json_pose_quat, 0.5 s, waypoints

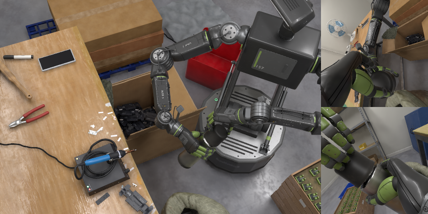R 486 -134 803, -38 85 -36, 86 47 19, 54, tips 10 7 125, 19 78 125, 4 74 126, -13 76 121, -28 95 107. L 456 -136 903, 26 -12 -96, 23 97 -6, 53, tips 27 2 125, 21 -66 126, 4 -65 125, -12 -58 122, -27 -60 109. Camera 1244 -155 2335, -48 -13 -87, -36 93 5
{"right": {"position": [0.486, -0.134, 0.803], "rotation": [0.442, -0.374, -0.734, -0.356], "gripper": 0.054, "thumb": [0.010, 0.007, 0.125], "index": [0.019, 0.078, 0.125], "middle": [0.004, 0.074, 0.126], "ring": [-0.013, 0.076, 0.121], "little": [-0.028, 0.095, 0.107]}, "left": {"position": [0.456, -0.136, 0.903], "rotation": [0.139, 0.110, 0.983, -0.048], "gripper": 0.053, "thumb": [0.027, 0.002, 0.125], "index": [0.021, -0.066, 0.126], "middle": [0.004, -0.065, 0.125], "ring": [-0.012, -0.058, 0.122], "little": [-0.027, -0.060, 0.109]}}

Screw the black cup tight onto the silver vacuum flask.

{"right": {"position": [0.478, -0.139, 0.814], "rotation": [0.505, -0.261, -0.790, -0.230], "gripper": 0.039, "thumb": [0.016, 0.039, 0.123], "index": [0.020, 0.058, 0.122], "middle": [0.005, 0.062, 0.122], "ring": [-0.012, 0.070, 0.121], "little": [-0.028, 0.093, 0.108]}, "left": {"position": [0.461, -0.127, 0.893], "rotation": [0.148, 0.471, 0.869, 0.008], "gripper": 0.038, "thumb": [0.019, -0.039, 0.122], "index": [0.020, -0.043, 0.118], "middle": [0.005, -0.054, 0.121], "ring": [-0.012, -0.053, 0.120]}}
